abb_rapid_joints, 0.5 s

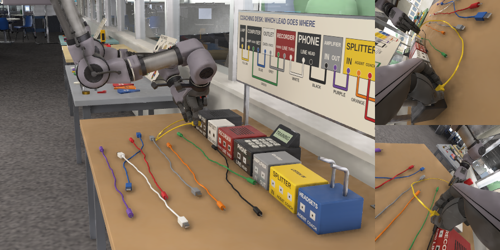R joints 13 -3 91 35 -96 -89, 471 -149 912, 14 1 -99, -5 100 0, 10, tips 15 35 124, 22 60 125, 5 59 126, -12 43 56, -28 40 51. L joints 19 1 70 40 -74 -104, 534 173 841, 34 0 -94, 2 100 0, 10, tips 15 -35 124, 22 -60 125, 5 -59 125, -11 -40 63, -27 -38 57. Torso joints 603. Base. Camera 48 -1566 1291, 26 93 -26, 96 -27 0
T_ROB_R: MoveAbsJ [13.0,-2.8,91.1,34.8,-96.4,-88.6], vmax, fine, tool0;
T_ROB_R: g_MoveTo 9.7;
T_ROB_R: Set_thumb [15.2,34.5,124.1];
T_ROB_R: Set_index [21.6,59.7,125.3];
T_ROB_R: Set_middle [5.0,58.7,125.6];
T_ROB_R: Set_ring [-11.8,42.7,55.6];
T_ROB_R: Set_little [-27.7,40.0,50.8];
T_ROB_L: MoveAbsJ [18.6,0.8,69.6,40.0,-73.8,-104.3], vmax, fine, tool0;
T_ROB_L: g_MoveTo 10.0;
T_ROB_L: Set_thumb [14.9,-34.9,124.2];
T_ROB_L: Set_index [21.6,-60.3,125.2];
T_ROB_L: Set_middle [5.0,-59.3,125.3];
T_ROB_L: Set_ring [-11.4,-40.1,63.2];
T_ROB_L: Set_little [-27.1,-37.7,57.3];
Set_torso [603.4];
Set_base [0.0,0.0,0.0];

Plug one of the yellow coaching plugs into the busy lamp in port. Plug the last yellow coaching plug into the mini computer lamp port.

T_ROB_R: MoveAbsJ [13.4,-2.8,90.8,34.9,-96.3,-88.6], vmax, fine, tool0;
T_ROB_R: g_MoveTo 0.0;
T_ROB_R: Set_thumb [19.4,66.6,109.1];
T_ROB_R: Set_index [20.5,42.5,118.3];
T_ROB_R: Set_middle [5.0,41.6,116.6];
T_ROB_R: Set_ring [-11.7,42.8,55.5];
T_ROB_R: Set_little [-27.4,39.7,51.0];
T_ROB_L: MoveAbsJ [23.1,1.3,64.3,41.1,-76.3,-108.9], vmax, fine, tool0;
T_ROB_L: g_MoveTo 0.0;
T_ROB_L: Set_thumb [19.1,-67.4,108.7];
T_ROB_L: Set_index [20.6,-42.5,118.3];
T_ROB_L: Set_middle [5.0,-43.4,117.3];
T_ROB_L: Set_ring [-11.4,-40.1,58.5];
T_ROB_L: Set_little [-27.1,-37.7,54.5];
Set_base [-0.2,0.0,0.0];
